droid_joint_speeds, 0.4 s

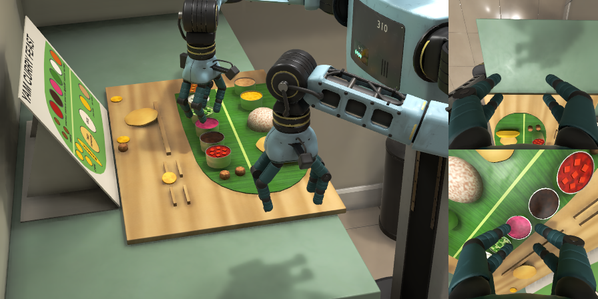R joints 91 43 -85 108 91 -97 29, 451 -149 82, 2 -4 -100, 82 57 -1, 36, tips 18 -27 131, 19 26 130, -19 24 130, -19 -25 130. L joints 90 64 -75 108 94 -104 -146, 449 290 129, 0 1 -100, 99 -17 0, 69, tips 18 43 131, 19 -43 131, -19 -43 131, -19 42 131. Torso joints 660. Base. Camera 911 1238 843, -29 -81 -51, -93 36 -3

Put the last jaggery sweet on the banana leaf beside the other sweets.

[-0.03, -0.58, 0.01, -1.35, -0.09, 0.05, -0.77, 0.69, 0.000, 0.000, 0.002, 0.000, 0.002, 0.003, 0.000, 0.003, 0.004, 0.000, 0.000, 0.004, -0.01, 0.01, 0.00, 0.01, -0.01, 0.01, 0.00, 0.38, 0.000, 0.000, 0.000, 0.000, 0.000, 0.000, 0.000, 0.000, 0.000, 0.000, 0.000, 0.000, 0.005, 0.000, 0.000, 0.000]
